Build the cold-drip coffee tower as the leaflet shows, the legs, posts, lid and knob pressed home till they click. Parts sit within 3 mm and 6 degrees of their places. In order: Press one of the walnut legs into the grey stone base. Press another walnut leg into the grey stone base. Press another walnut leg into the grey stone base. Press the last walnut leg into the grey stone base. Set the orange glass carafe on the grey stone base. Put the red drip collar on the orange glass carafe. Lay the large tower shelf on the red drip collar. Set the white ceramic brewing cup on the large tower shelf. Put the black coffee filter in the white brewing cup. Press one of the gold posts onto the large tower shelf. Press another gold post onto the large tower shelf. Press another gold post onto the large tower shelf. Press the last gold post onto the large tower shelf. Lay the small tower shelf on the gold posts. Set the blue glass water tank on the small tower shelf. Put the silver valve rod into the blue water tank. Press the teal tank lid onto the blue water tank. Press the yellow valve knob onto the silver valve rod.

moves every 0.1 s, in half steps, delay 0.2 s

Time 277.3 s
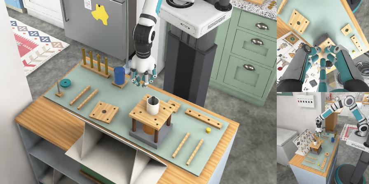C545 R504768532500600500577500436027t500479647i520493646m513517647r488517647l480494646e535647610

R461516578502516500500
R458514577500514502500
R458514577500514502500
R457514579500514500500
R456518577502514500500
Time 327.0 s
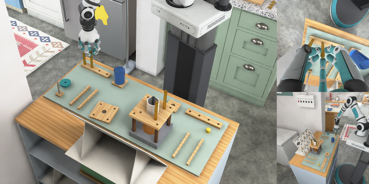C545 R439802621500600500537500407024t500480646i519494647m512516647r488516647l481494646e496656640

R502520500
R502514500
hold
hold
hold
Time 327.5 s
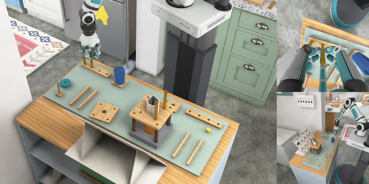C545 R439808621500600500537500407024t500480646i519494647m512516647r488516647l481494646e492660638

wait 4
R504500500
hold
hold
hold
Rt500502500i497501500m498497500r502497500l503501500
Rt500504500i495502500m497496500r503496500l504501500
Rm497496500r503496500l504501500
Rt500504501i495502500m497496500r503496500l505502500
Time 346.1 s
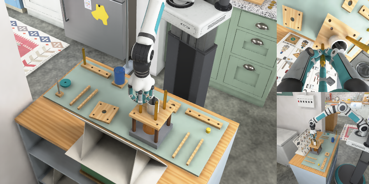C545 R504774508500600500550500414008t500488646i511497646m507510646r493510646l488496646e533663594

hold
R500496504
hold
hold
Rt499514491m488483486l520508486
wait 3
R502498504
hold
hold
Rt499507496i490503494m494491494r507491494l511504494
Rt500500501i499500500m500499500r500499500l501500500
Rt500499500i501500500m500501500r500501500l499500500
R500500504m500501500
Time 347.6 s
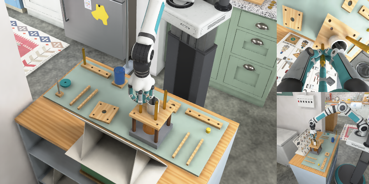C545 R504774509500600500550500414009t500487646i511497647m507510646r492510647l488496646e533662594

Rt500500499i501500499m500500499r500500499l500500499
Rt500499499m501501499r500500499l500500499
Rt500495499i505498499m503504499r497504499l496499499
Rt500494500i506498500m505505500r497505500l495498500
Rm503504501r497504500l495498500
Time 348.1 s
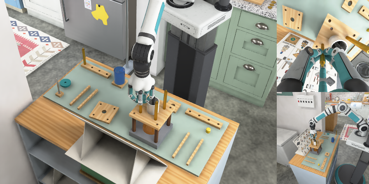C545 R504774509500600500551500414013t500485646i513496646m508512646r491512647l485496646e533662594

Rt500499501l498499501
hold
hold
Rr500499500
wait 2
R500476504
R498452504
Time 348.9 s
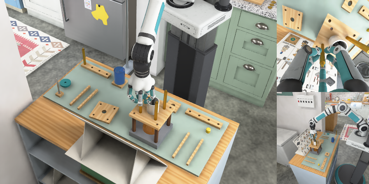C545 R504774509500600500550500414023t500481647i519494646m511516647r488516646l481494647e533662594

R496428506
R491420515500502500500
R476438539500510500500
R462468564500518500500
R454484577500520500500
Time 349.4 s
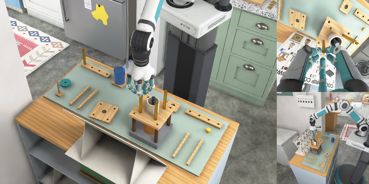C545 R502759510500600500549500413023t500481647i519494646m511516647r488515646l481494647e534657598

R453492579500518500500
R453500579
R453508581
R455514579502500500500
R455514579
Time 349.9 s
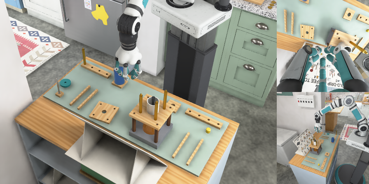C545 R489757530500600500537500407023t500481647i519494646m511516647r488515646l481494647e531648611

R457512579
R457510579
R457510581
R457512583
R457514581
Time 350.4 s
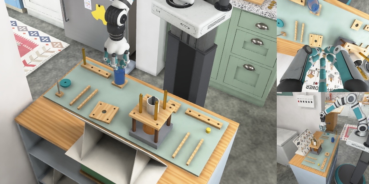C545 R477761551500600500537500407023t500481647i519494646m511516647r488515646l481494647e528644620

R455514579
R455516579
R455516579
R455514581
R453510581
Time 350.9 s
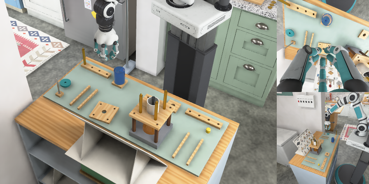C545 R464765572501600500537500407023t500481647i519494646m511516647r488515646l481494647e524642628

R455512581
R455512583
R455512581
R452512577
R452514577
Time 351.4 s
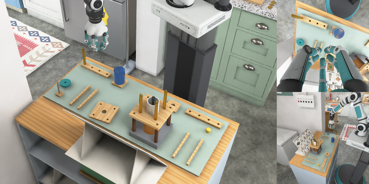C545 R451769594501600500537500407023t500481647i519494646m511516647r488515646l481494647e518642635

R454514577
R455514579
R457516581
R458524577
R460534566
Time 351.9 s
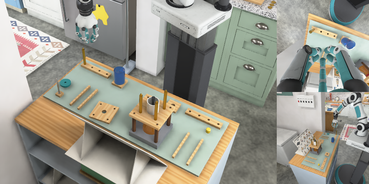C545 R438773614501600500537500407023t500481647i519494646m511516647r488515646l481494647e511644641

R469556548
R480572529
R489562517
R495542510
R500526506
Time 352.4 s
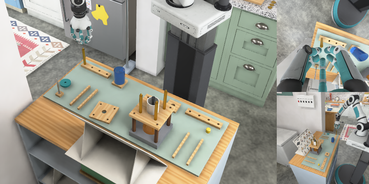C545 R429788628501600500537500407023t500481647i519494646m511516647r488515646l481494647e499651645

R502520502
R502522500
R502526498
R502528500
R502528500
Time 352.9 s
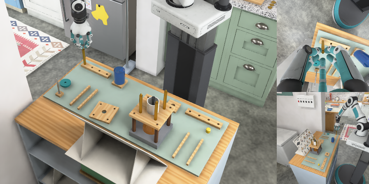C545 R428795628500600500537500407023t500481647i519494646m511516647r488515646l481494647e494656644

R502528502
R502528500
R500528500
R500528500
R500520502
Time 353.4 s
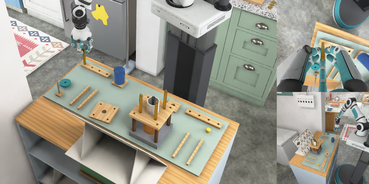C545 R428804628501600501537500407023t500481647i519494646m511516647r488515646l481494647e490661643

R502514502
hold
hold
hold
hold
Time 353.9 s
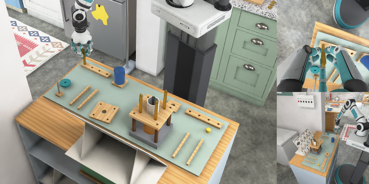C545 R428808628500600500537500407023t500481647i519494646m511516647r488515646l481494647e487664642

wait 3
R504500500
hold
R504498500
hold
hold
R502496500t500502500i499500500m499498500r501499500l502501500
R502494498t500506500i495501500m497496500r503497500l505502500
Rm497495500l505502500
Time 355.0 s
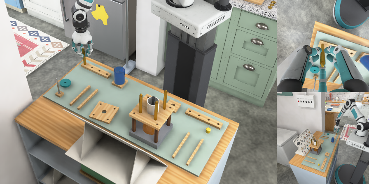C545 R428808628500600500537500407023t500481647i519494646m511516647r488515646l481494647e487664642

Rt500506500i495501500m497495500r503496500l506502500
Rt500506500i495501500m497495500r503496500l506502500
Rt500504500i495502500m497495500r503496500l506502500
Rt500500499i495502500m499499499r500500499l501500499
R502500502t500504498i498501499m497496498r502497499l504501498
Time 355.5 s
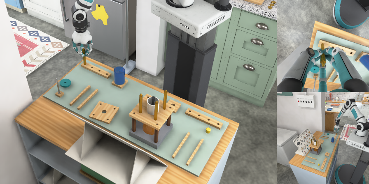C545 R428808627500600500537500407012t500488648i513496647m508511648r491512647l487496648e488664642

Rt500508496i494502496m494493495r505494496l509503495
Rt500511495i490503493m492489493r508490494l514504493
Rt500512494i487504492m490487491r509488492l516505491
Rt500511494
Rr508488492
R502496502
R502492502
R502488502
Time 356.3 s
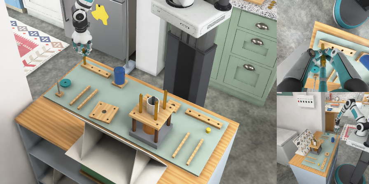C545 R428808628500600500537500407010t500489647i511497647m508511648r492511647l488497648e488664642

R502486502
R502486500
R504486500
R504486500
R502488500
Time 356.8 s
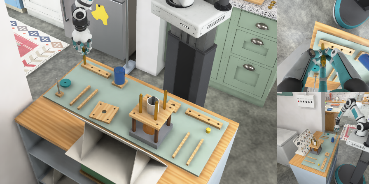C545 R428805628500600500537500407010t500489647i511497647m508511648r492511647l488497648e489662642

R500490500
R500492502
R502494502
hold
hold
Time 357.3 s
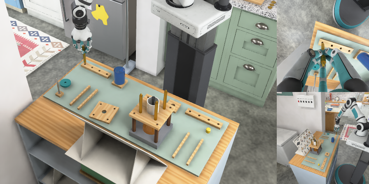C545 R428803628500600500537500407010t500489647i511497647m508511648r492511647l488497648e490660643

hold
R502482502
R502464502
R504448500
R506440496
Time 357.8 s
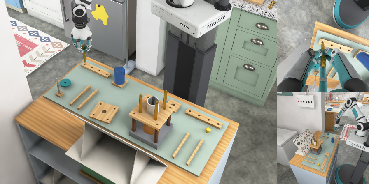C545 R428800628500600500537500407010t500489647i511497647m508511648r492511647l488497648e491660643

R513438483500504500500
R520444473500508500500
R528450464500508500500
R530454462500508500500
R532454462500510498500
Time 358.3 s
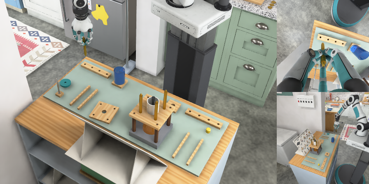C545 R432785623500600500533500406010t500489647i511497647m508511648r492511647l488497648e500651643

R532452462500510498500
R532454460500508500500
R532456458500508500500
R535462456498508500500
R537468452498506500500
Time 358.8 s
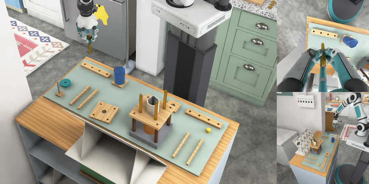C545 R440773612500600501525501403010t500489647i511497647m508511648r492511647l488497648e510644641

R541480449
R541490449t500510495i488504493l514505492
R539496450
R539494452
R539496450
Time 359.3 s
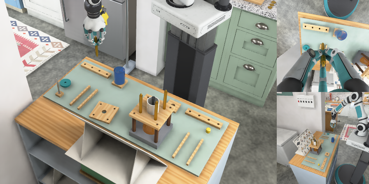C545 R451768598500600501522501402010t500489647i511497647m508511648r492511647l488497648e519640638

R541496449
R541496449
R541494449
R543496449
R543498451
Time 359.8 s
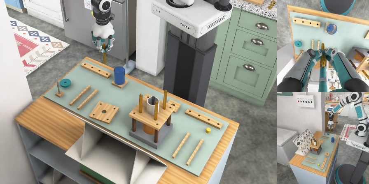C545 R462767584500600501522501402010t500489648i511497647m508511648r492511647l488497648e523640634

R543498451
R541498449i489504493m489487490r508487491
R541498449
R541496449
R541496449
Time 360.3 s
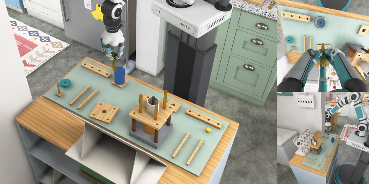C545 R473767570500600501522501402009t500489648i511497647m508511648r492511647l488497648e527640629

R541496451
R541496453
R539496454
R541498453
R541498451
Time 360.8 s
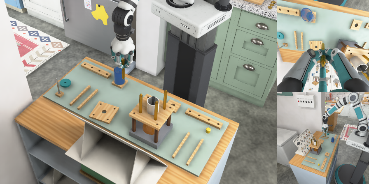C545 R485766556500600501522501402009t500489648i511497646m508511648r492511647l488497648e530641623

R541496451
R541494451
R541494453
R543496455
R545500455
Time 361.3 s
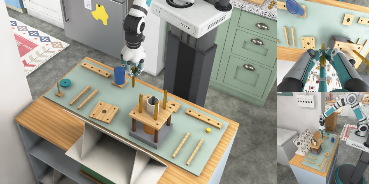C545 R496766542500600501522501402009t500489648i511497646m508511648r492511647l488497648e533644617

R547500455r509488491l514506491
R548500457
R546498461
R536498470
R525500481
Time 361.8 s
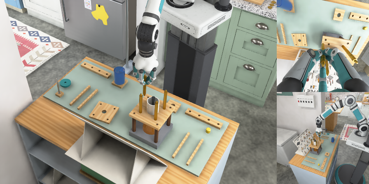C545 R509766529500600501522501402009t500489648i511497646m508511648r492511647l488497648e537647610

R514502491
R504504500
R500506504
R500508504
R500508504
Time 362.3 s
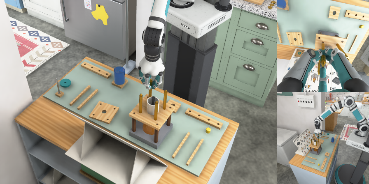C545 R514767524500600500522500402009t500489648i511497646m508511648r492511647l488497648e539649607

R500508502
R498506502
hold
R500500504
R500498504
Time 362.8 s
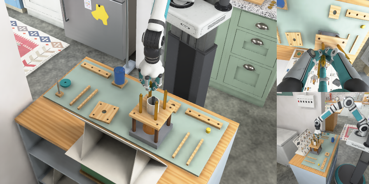C545 R514770524500600500522500402009t500489648i511497646m508511648r492511647l488497648e539650606

hold
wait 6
R500498506
hold
hold
hold
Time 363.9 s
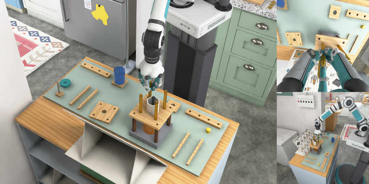C545 R514770525500600500522500402009t500489648i511497646m508511648r492511647l488497648e539650606

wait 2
R500498504
R500500506
hold
R500500504t499510494i489503494r509488492
R500502502
R500504502
hold
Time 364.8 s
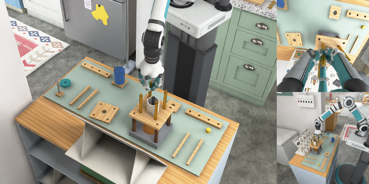C545 R514770525500600500522500402009t500489647i511497647m508511648r492511647l488497648e539650606

hold
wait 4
R500500506
hold
R500498504
R500498502
